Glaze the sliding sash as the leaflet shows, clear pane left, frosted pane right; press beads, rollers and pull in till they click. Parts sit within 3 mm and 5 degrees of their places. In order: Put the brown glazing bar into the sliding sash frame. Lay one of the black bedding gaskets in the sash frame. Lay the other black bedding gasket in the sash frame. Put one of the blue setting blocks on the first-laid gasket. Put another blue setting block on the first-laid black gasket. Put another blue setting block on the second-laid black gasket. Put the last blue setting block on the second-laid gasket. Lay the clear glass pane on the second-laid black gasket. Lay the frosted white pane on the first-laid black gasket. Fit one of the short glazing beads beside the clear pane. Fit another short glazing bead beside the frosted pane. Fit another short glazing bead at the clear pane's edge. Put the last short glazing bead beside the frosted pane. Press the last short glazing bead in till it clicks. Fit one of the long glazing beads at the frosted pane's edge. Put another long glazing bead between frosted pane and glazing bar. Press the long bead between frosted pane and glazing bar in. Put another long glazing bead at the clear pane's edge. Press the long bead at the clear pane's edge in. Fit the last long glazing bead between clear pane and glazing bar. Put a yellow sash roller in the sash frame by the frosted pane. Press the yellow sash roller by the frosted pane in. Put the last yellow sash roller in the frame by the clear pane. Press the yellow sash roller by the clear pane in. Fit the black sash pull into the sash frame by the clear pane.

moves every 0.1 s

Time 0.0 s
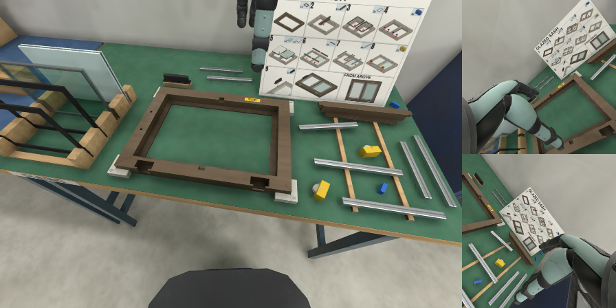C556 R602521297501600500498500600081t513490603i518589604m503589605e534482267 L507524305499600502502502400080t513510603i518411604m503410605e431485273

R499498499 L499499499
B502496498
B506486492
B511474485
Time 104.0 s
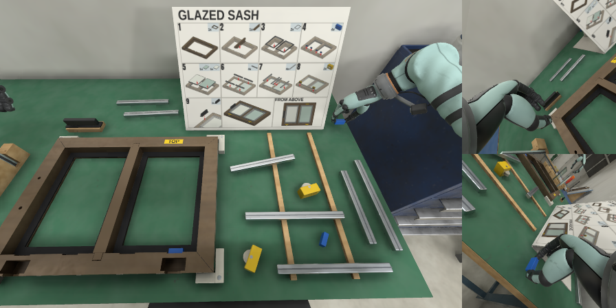C556 R582601346501599513400500503013t513522604i514557605m506538553e617565272 L399557311500600502501502400020t513477605i518444605m504445606e371518217

R466492472495498501500e507495493
R465493474496499500500
R464494475497499500500
R463494475497499501500
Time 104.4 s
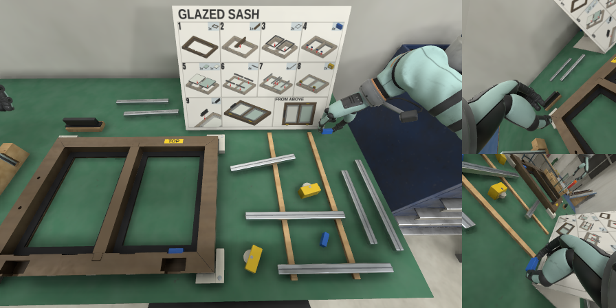C556 R567598334501600508400501501013t513522604i514557605m506538553e620562269 L399557310500600502501502400020t513477605i518444605m504445606e371518217

R463494475497499501500
R463494475498499501500
R463494475498499501500
R463493476497499501500
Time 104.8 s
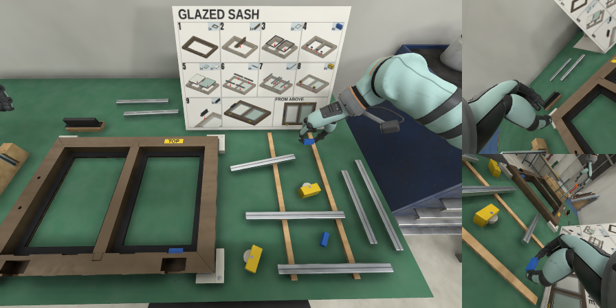C556 R551596324501600505400501500013t513522604i514557605m506538553e619562270 L399557310500600502501502400020t513477605i518444605m504445606e371518217

R464493477497499501500
R465494477497499501500t503515496m500500499
R465494477498499501500
R464494476498499501500
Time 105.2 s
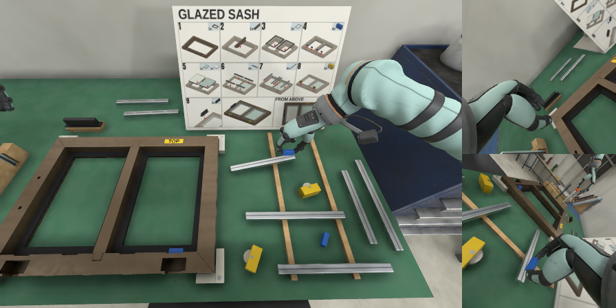C556 R535594314501600501400501499013t514522604i514557605m506538553e615563275 L399557310500600502501502400020t513477605i518444605m504445606e371518217

R463494475498498501500
R463494476498498501500
R464496477498499500500
R465498476498499500500
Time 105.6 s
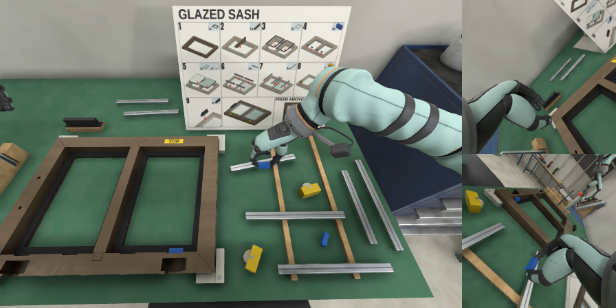C556 R518592304501600498400501497013t514522604i514557605m506538552e607563284 L399557310500600502501502400020t513477605i518444605m504445606e371518217

R464499476498499501500
R463499477498499501500
R463500476498499501500
R463501476498498501500e465509516
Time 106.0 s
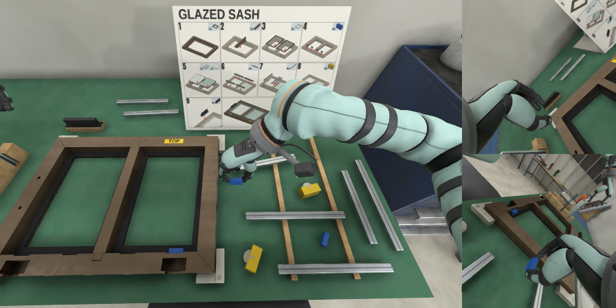C556 R501593293501600495400500495013t514522604i514557605m506538552e594565292 L399557310500600502501502400020t513477605i518444605m504445606e371518217

R464502477498498500500e464509514
R466503478498499500500
R466503478498499501500
R464502477
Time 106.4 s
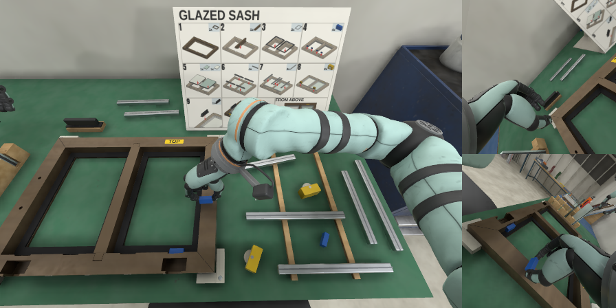C556 R485595284501600491400501492013t514522604i514557605m506538552e578568298 L399557311500600502501502400020t513477605i518444605m504445606e371518217

R464502477499499501500
R465502477498498501500
R465503477498498501500e461508500
R466505478499498500500e461510497
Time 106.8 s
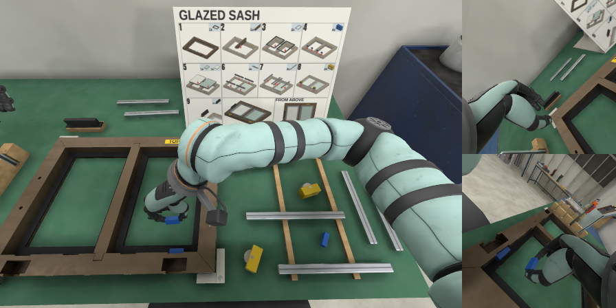C556 R469597274501599489401500490013t515522604i514557605m506538552e560569300 L399557311500600502501502400020t513477605i518444605m504445606e371518218

R469507478499498500500e464509496
R470508478499498501500t500516496
R474507481499499501500
R481503486499499501500
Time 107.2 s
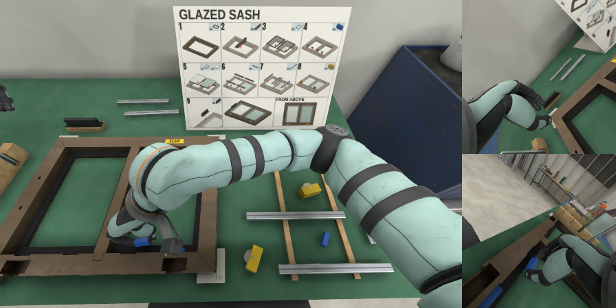C556 R455600265503599487401501487013t514522604i514557605m506538552e544572298 L399557310500600502501502400020t513477605i518444605m504445606e372518217

R489501492
hold
hold
R501499500
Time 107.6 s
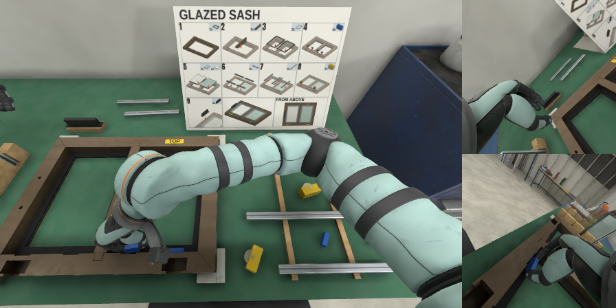C556 R452601263502599486401500486013t514522604i514557605m506538552e541572297 L399557311500600502501502400020t513477605i518444605m504445606e371518218

hold
R501499499500500501500
R501500498499500502500
R500501498499501502500
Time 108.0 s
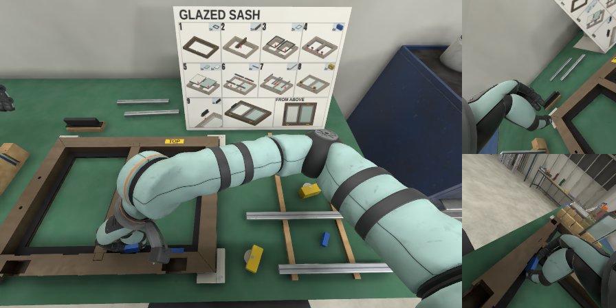C556 R452601263501599486401499486013t514522604i514557605m506538552e542573297 L399557311500600502501502400020t513477605i518444605m504445606e372518218

R498500499499502501500
R498499500500503500500
R500498500500505500500
R501498499500507500500
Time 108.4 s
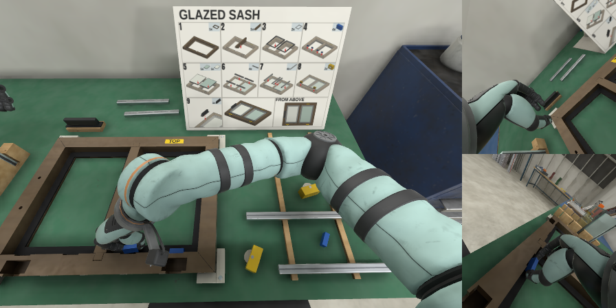C556 R451601263499599485400498491013t513522604i514557605m506538552e542574297 L399557311500600502501502400020t513477605i518444605m504445606e371518218

R501498498500507500500
R502499498500505500500t501508498i500492498
Rt500499500i500499500
Ri500501500
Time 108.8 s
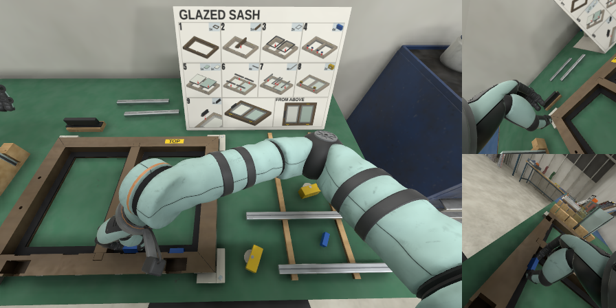C556 R451602263498599485400498499014t513521604i513557605m506538552e542574297 L399557311500600502501502400020t513477605i518444605m504445606e371518218

Rt500499500i501502500
Rt500499500i500502500
Rt500498500i500503500
Rt500493500i500506500m500499504
